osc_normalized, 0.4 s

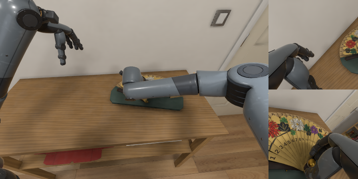R 588 12 79, 3 0 -100, 68 -73 2, 32, tips 17 23 124, 26 72 125, 6 71 124, -13 40 67. L 516 319 345, 0 0 -100, -100 0 0, 96, tips 17 13 122, 29 -106 123, 6 -107 125, -18 -107 121. Base. Head 8 45. Camera 131 12 574, 70 10 -71, 14 -99 0

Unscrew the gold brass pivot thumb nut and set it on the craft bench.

[0.000, 0.000, 0.000, 0.000, 0.000, 0.000, 0.80, 0.008, 0.089, -0.001, -0.007, -0.050, 0.000, 0.000, -0.061, 0.001, 0.000, 0.000, 0.000, 0.000, 0.000, 0.000, 0.000, 0.000, 0.000, -1.00, 0.000, 0.000, 0.000, 0.000, 0.000, 0.000, 0.000, 0.000, 0.000, 0.000, 0.000, 0.000, 0.000, 0.000, 0.000, 0.000, 0.000]
